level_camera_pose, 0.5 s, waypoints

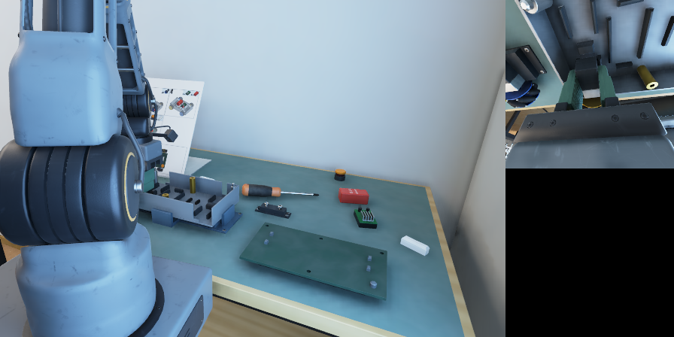R -246 297 660, 0 100 0, 93 0 -38, 26. Base. Camera 362, 1 35 94, 100 -3 0
R438574415500600500593500462026 B500500500

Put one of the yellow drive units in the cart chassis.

R439575415500600500593500462000
